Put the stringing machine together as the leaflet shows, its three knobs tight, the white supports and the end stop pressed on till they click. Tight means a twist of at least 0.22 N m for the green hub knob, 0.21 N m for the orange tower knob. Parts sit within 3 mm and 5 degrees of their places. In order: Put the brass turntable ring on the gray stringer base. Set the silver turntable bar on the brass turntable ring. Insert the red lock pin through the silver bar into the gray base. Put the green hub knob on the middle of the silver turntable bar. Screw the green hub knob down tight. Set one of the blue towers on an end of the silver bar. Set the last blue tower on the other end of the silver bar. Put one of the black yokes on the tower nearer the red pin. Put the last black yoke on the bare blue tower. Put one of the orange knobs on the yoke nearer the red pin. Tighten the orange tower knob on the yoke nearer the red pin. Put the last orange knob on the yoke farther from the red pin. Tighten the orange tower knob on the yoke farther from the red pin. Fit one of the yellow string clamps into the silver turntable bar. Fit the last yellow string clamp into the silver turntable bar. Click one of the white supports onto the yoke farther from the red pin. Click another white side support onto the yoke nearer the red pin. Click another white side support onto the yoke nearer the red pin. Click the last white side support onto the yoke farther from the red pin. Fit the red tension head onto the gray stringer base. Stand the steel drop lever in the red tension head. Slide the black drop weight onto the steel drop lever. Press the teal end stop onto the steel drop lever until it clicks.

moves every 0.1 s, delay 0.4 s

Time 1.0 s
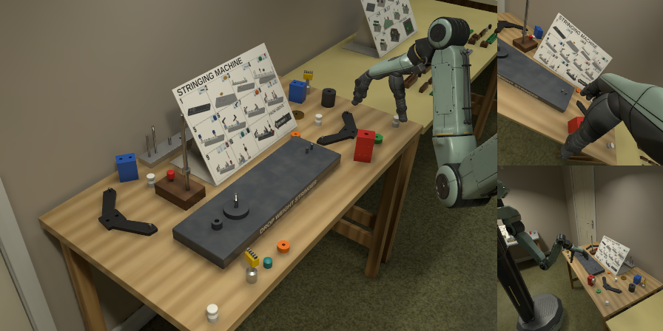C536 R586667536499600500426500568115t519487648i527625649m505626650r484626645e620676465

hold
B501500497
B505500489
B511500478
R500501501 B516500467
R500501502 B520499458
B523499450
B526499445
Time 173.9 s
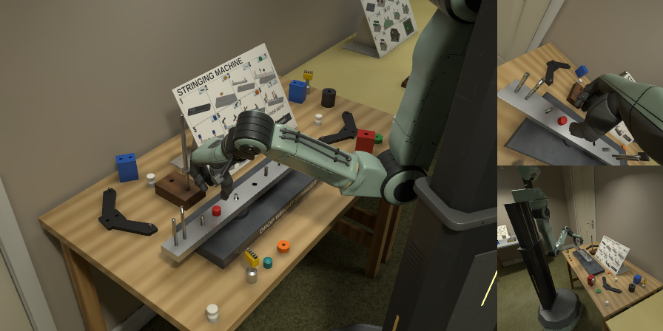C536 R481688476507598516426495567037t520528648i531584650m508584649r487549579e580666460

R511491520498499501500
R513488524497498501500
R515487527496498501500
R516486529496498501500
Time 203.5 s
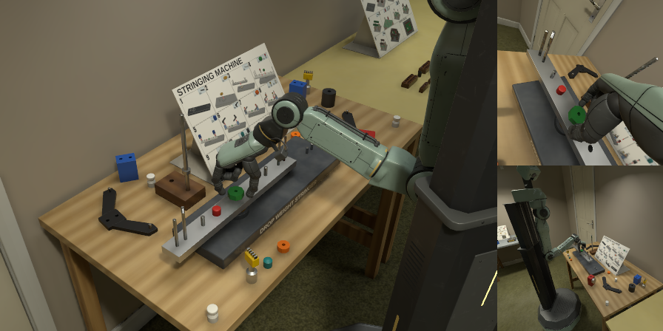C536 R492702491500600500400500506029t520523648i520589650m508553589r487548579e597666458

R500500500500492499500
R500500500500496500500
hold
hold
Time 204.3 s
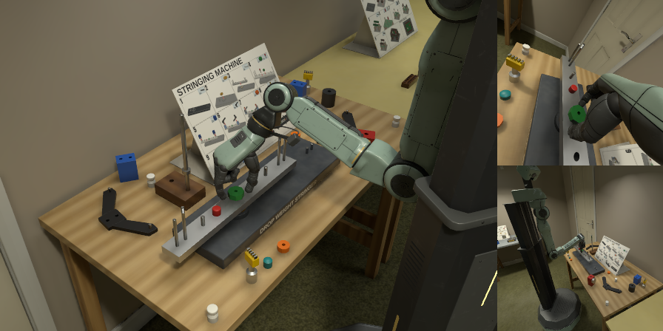C536 R493702492500600500408499462031t519521649i520590650m508553590r487548580e588667463

Rt500504500i500495500
Rt500504500i500499500
Rt500502499i500497499m500500499
Rt500505499i501493499m500500497r500500497
Rt500506498i501492498m500499496r500500496
Rt500507499i501492499m500500496
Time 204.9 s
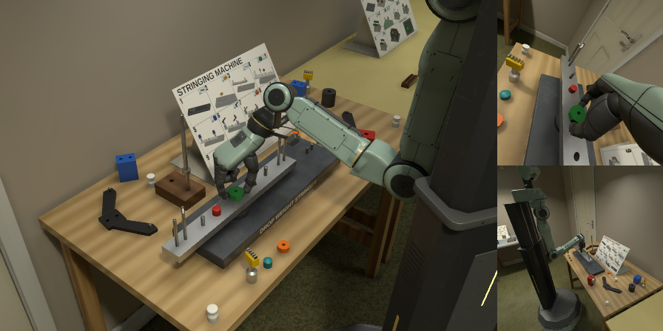C536 R493702492500600500408499462022t520528649i520585650m508553590r487548580e588667463

Rm500500496r500500497
Ri501492499m500500496r500500497
Rm500500496r500500497
Rm500500496r500501497
Rm500500496r500501497
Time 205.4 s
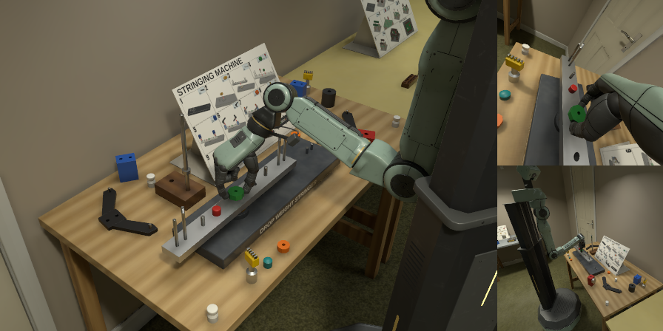C536 R492702492500600500407499462021t520529648i520584650m508552584r487548576e588667463

hold
Rt501507499m500501497r500501497
hold
hold
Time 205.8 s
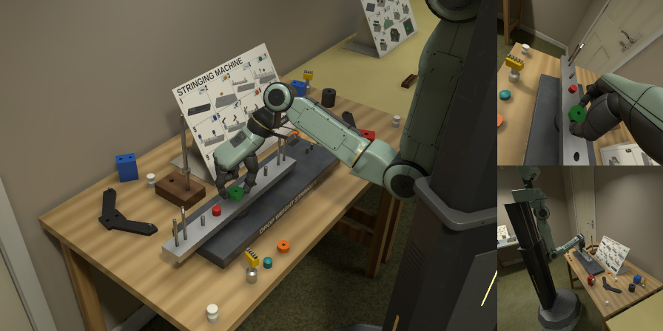C536 R492702492500600500407499462020t519529649i520584650m508552579r487549571e588667463

Rm500501499r500502498
hold
hold
hold
Rt501505499i501495499m500500501r500500501
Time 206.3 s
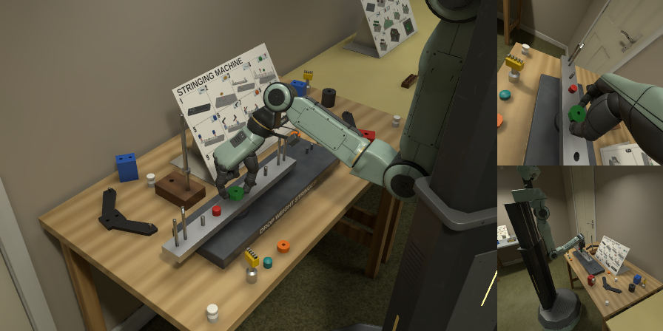C536 R492702492500600500407499462021t520529649i520584650m508553576r487550569e588667463

Rt500497500i500503500m500500502r500499502
Rt498495500i501505500m500499503r500499503
Rt492497500i508503500m500499503r500499503
Rt483503500i516497500m500500503
Rt480509500i520491500r500500502
Rt485511500i515489500m500500502
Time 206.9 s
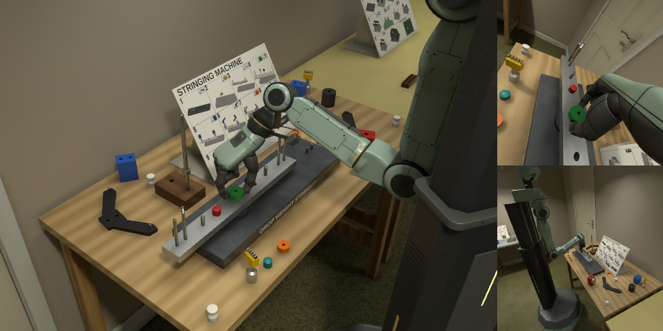C536 R492702492500600500407499462023t520528649i520585650m508554576r487552568e588667463

Rt494510499i505491499m500500502r500500502
Rt503510500i497491499
Rt508510500i494490498m500500501
Rt508505501i494492499m500500501
